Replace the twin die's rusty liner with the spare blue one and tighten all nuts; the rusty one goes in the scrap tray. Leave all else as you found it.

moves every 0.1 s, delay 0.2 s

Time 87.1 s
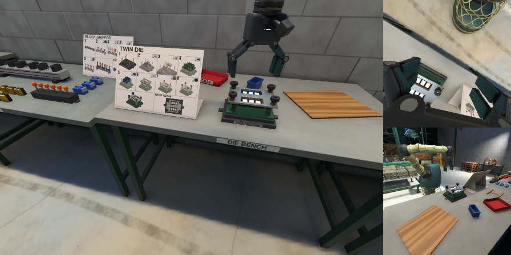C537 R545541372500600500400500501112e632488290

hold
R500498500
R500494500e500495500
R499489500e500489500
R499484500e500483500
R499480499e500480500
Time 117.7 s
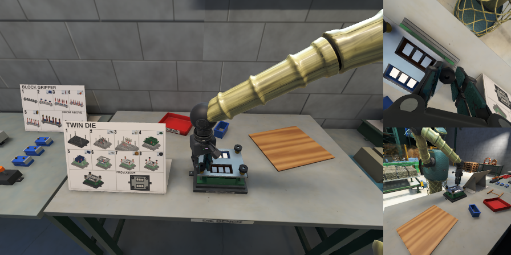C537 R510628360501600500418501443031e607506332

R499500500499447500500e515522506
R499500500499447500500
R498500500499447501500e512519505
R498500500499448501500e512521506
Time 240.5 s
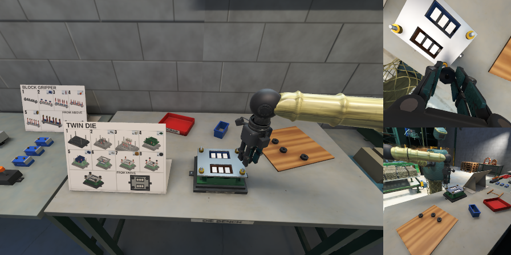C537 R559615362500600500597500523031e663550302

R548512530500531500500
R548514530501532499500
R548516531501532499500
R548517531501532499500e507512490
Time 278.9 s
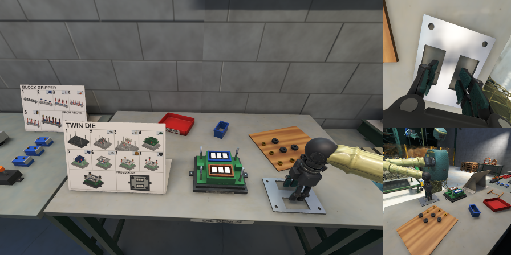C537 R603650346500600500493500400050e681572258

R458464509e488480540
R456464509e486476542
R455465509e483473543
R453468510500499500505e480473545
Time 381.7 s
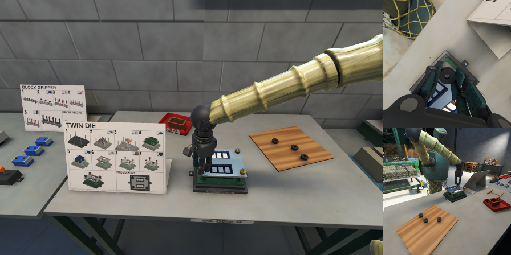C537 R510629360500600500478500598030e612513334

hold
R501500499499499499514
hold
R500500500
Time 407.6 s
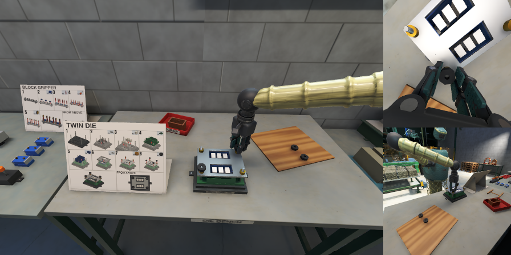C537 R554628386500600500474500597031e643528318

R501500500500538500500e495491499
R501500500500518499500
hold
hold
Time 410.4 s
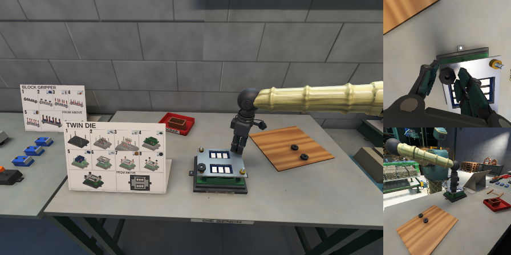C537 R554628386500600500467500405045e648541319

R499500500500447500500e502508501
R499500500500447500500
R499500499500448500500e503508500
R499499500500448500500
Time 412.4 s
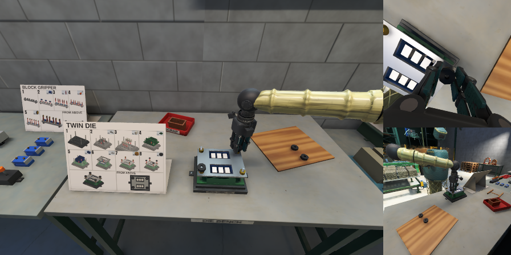C537 R554629386500600500600500506031e650547319

R500500500500551500500
R500500500500551500500e498495500
R500500500500552500500
R500500500500552500500e498495500
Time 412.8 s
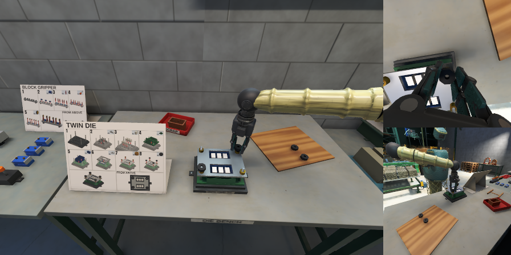C537 R554628386500600500576500435031e649544319

R500500500500552500500e498495500
R500500500500552500500e498496500
R500500500500551500500
R500500500500551500500e497493500
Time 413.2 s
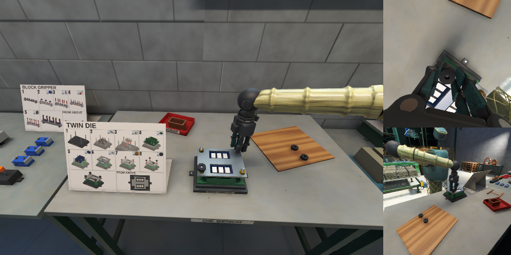C537 R554628386500600500509500400031e648542319

R500500500500552499500e499495500
R500500500500552499500
R500500500500551500500e496491500
R500500500500551499500e497493500
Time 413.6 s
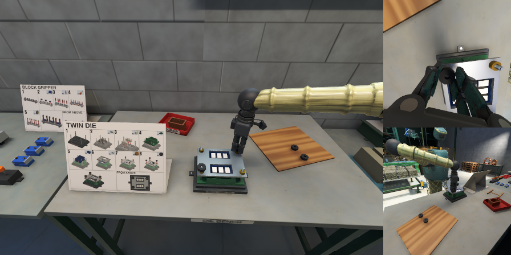C537 R554629386500600500437500422031e647539319

R500500500500552499500
R500500500500552500500e496492500
R500500500500551499500
R500500500500551499500e496492501
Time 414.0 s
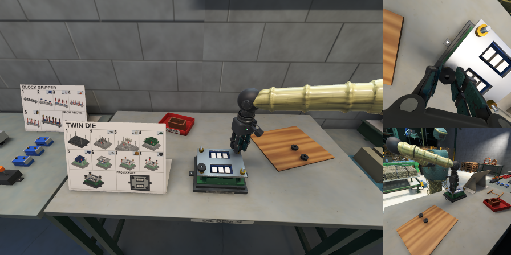C537 R554628386500600500400500498031e646536318

R500500500500552499500
R500500500500552499500e496491500
R500500500500552499500
R500500500500552500500e494490500
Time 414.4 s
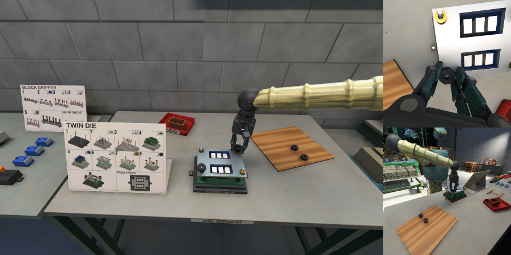C537 R553629386500600500427500568031e644532318

R500500500500551500500e495491500
R500500500499551500500
R500500500499551500500e494489500
R500500500500536500500
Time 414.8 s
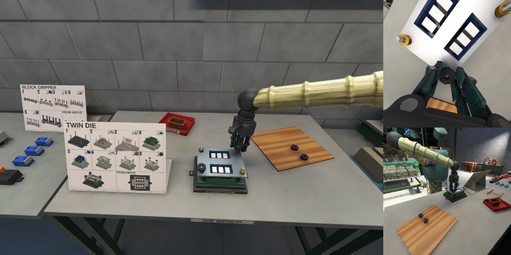C537 R553629386500600500485500599031e642527318

R500500500500516500500
hold
hold
R500500500499500500514
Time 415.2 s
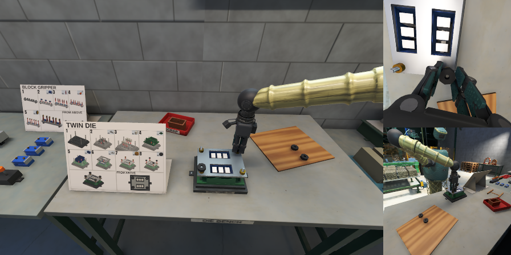C537 R553629386500600500527500596030e641525318

hold
hold
R500500500500499500500
hold
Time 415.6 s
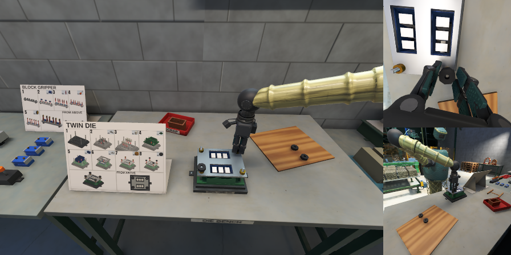C537 R553629386500600500528500596045e641525318

R500500500500485500500e503505500
R499500500500464500500e505510501
R499500500500451500500e506512501
R500500500500448500500
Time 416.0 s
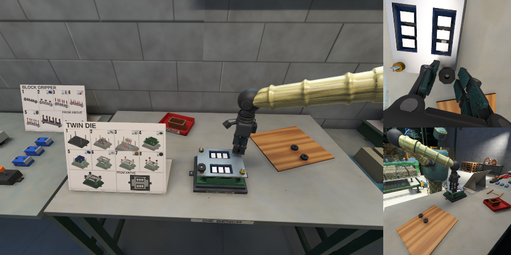C537 R554629386500600500502500600045e642527318

R500499500500448500500e505510500
R499499500500448500500
R499500499500448500500e505511501
R499500500500448500500
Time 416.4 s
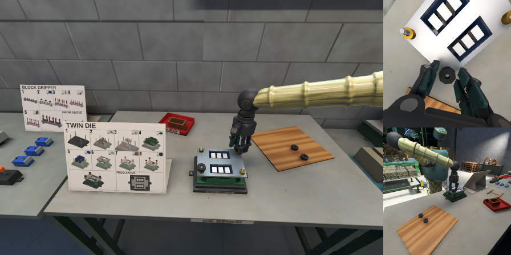C537 R554629386500600500439500579045e644531318

R500500500500448500500e504509500
R500500500500448500500e504510500
R499500499500448500500e505511500
R499499500500448500500
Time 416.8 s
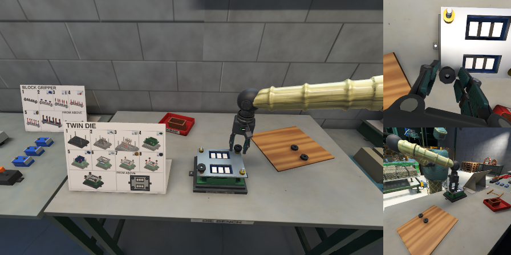C537 R554629386500600500401500513045e646536319

R499500500500449500500e502507501
R499500500500448500500
R500500499500448500500e503508500
R500500500500448500500
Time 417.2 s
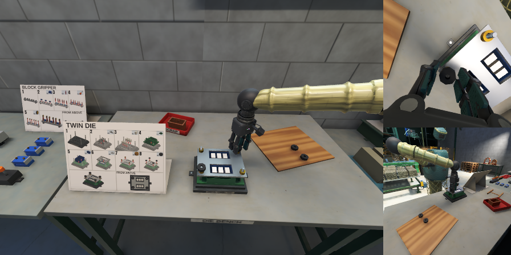C537 R554629386500600500426500433045e647539319

R500500500500448500500e503509500
R499500500500448500500
R499500499500448500500e503508500
R499499500500448500500
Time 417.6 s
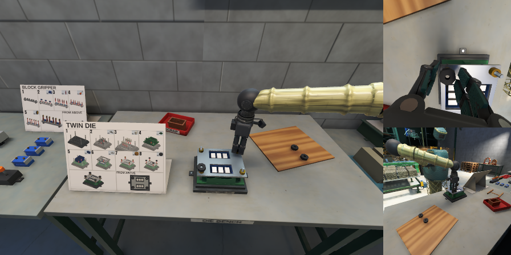C537 R554629386500600500494500400045e648542319

R500500500500448500500e503507500
R499500500500448500500
R499500500500448500500e503508500
R500500500500449500500
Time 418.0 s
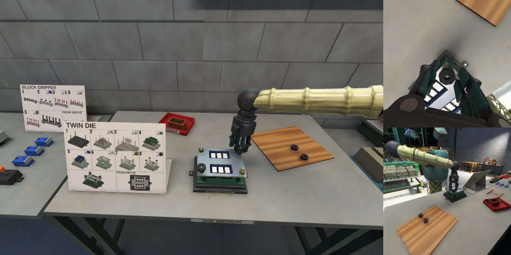C537 R554629386500600500559500419045e649544319

R500500499500449500500e502507500
R500499500500448500500
R499500500500448500500e502506500
R499500500500451500500
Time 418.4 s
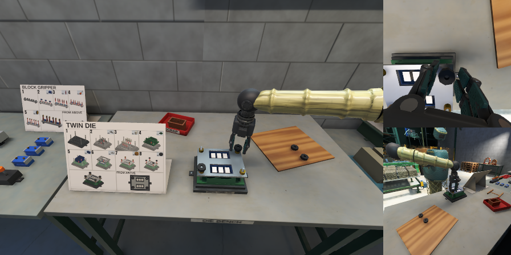C537 R554629386500600500600500493045e650547319

R499500499500463500500
R500499499500477500475e502503499
R500499500500489500500
R500500500
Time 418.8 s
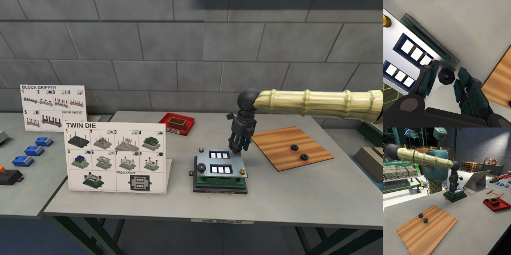C537 R554629386500600500588500547044e650549319

hold
R500500500500506500500
R500500500500524500500
R500500500500542500500e499497500
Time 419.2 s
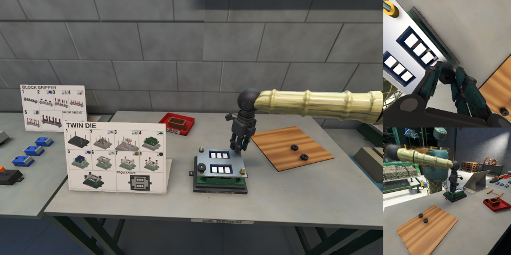C537 R554629386500600500587500549031e650549319

R500500500500550500500
R500500500500552500500e498495500
R500500500500552500500
R500500500500552500500e499497500
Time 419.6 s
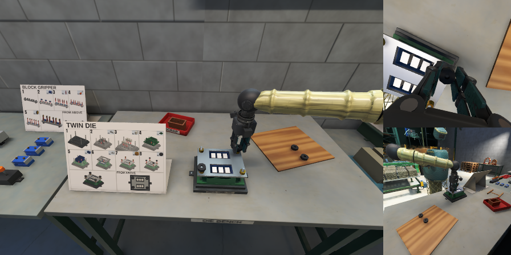C537 R554629386500600500598500480031e650547319

R500500500500552500500
R500500500500551500500e498495500
R500500500500551500500
R500500500500551500500e498495500
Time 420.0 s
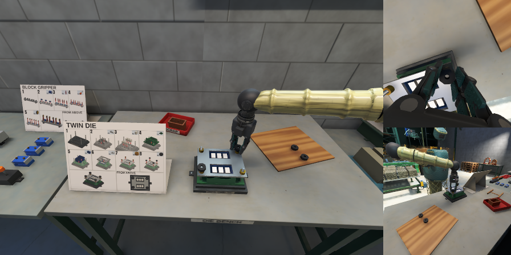C537 R553629386500600500564500423031e649544319

R500500500500551500500
R500500500500552500500e498494500
R500500500500552500500
R500500500500551500500e498495500
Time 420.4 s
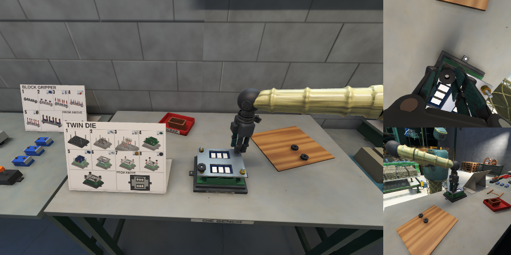C537 R554629386500600500483500401031e648542319

R500500500500551500500
R500500500500551500500e497494500
R500500500500552500500
R500500500500552500500e497493500
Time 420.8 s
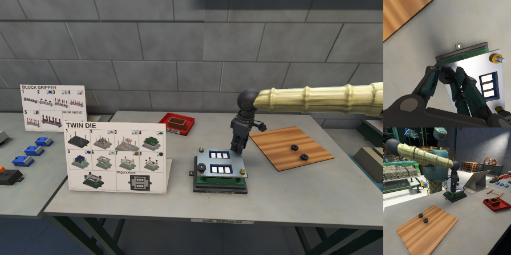C537 R553629386500600500420500440031e647539319

R500500500500551500500e498494500
R500500500500551500500
R500500500500551500500e496492500
R500500500500552500500
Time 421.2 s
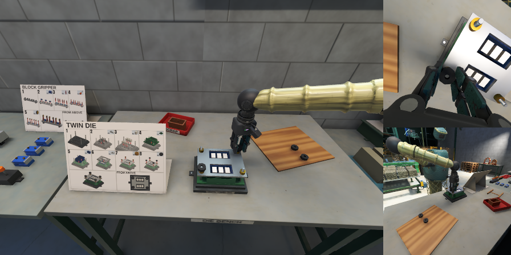C537 R553629386500600500401500513031e645535319

R500500500500552500500e496492500
R500500500500551500500e497494500
R500500500500551500500
R500500500500552500500e494490500
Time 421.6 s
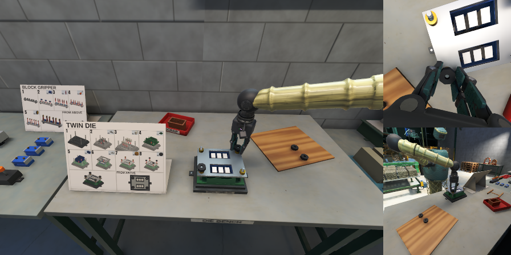C537 R554629386500600500438500578031e644532319

R500500500500552500500
R500500500500552500500e494490500
R500500500500540500500
R500500500500519500500
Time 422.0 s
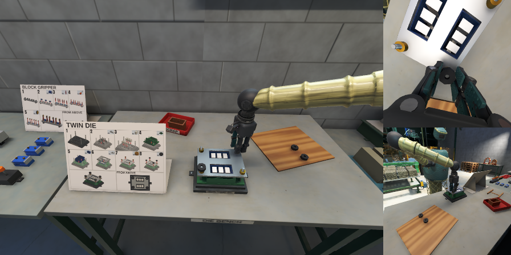C537 R553629386500600500500500600031e642527318

R500500500500505500500
hold
hold
R500500500500500500514
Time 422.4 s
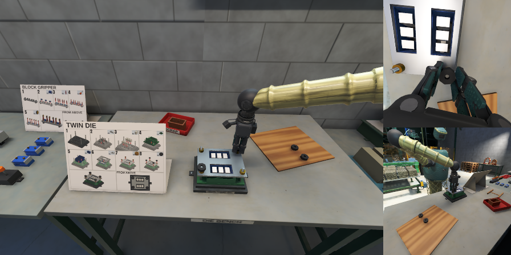C537 R553629386500600500527500596031e641526318

hold
hold
hold
R499499500500488500500e501504501
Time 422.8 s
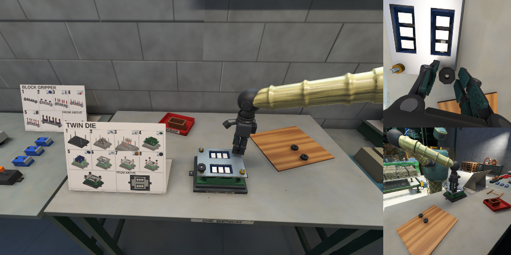C537 R554629386500600500527500596045e641526318

R499500500500468500500e504509501
R500500500500453500500e505511501
R500500500500449500500e505511501
R500500500500448500500e505511501
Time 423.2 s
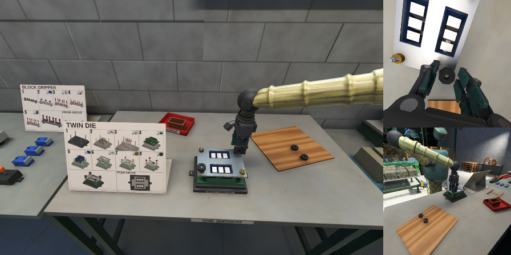C537 R554629386500600500487500599045e643529318

R499500500500448500500e504511501
R499500499500448500500
R500500499500448500500e503509501
R499499500500449500500e504510501
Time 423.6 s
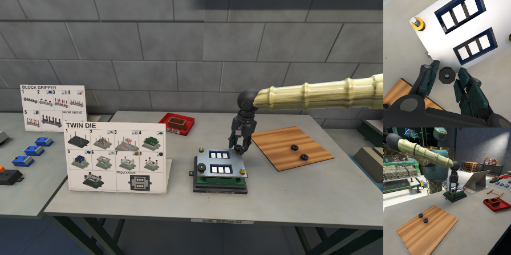C537 R554629386500600500415500553045e644533318

R499500500500449500500
R500500500500448500500e503509501
R500499500500448500500
R500500500500448500500e503509501
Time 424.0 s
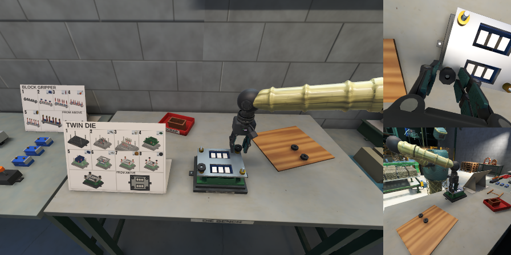C537 R554629386500600500402500479045e646537319

R499500500500449500500
R499500500500449500500e503508500
R499500500500448500500
R500500499500448500500e503508500
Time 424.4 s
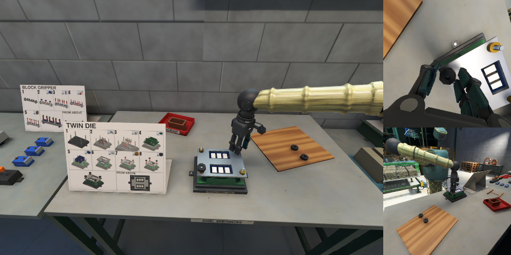C537 R554629386500600500444500417045e647540319

R500499500500448500500
R499500500500448500500e503508500
R499500500500449500500
R499501499500449500500e503508500
